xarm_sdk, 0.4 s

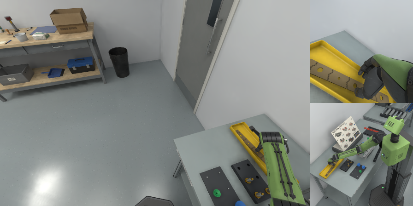R 505 -527 894, -3 -2 -100, 43 -90 0, 35, tips 14 22 124, 24 73 125, 6 72 126, -10 42 58. Base. Camera 128 12 1597, 66 11 -74, 17 -99 0
arm.set_servo_cartesian([504.8, -527.5, 893.7, 179.8, 1.9, 25.4])
arm.set_gripper_position(314)
arm.move_thumb(14.2, 22.0, 123.9)
arm.move_index(24.1, 72.6, 125.4)
arm.move_middle(5.6, 72.2, 125.7)
arm.move_ring(-9.8, 41.9, 57.5)
base.move(0.0, 0.0, 0.0)

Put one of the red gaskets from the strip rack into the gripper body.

arm.set_servo_cartesian([504.1, -518.8, 972.2, 179.9, 0.3, 12.4])
arm.set_gripper_position(328)
arm.move_thumb(15.1, 21.0, 123.9)
arm.move_index(24.1, 72.6, 124.8)
arm.move_middle(6.6, 73.2, 125.7)
arm.move_ring(-9.8, 40.2, 64.9)
base.move(0.2, 0.0, 0.0)
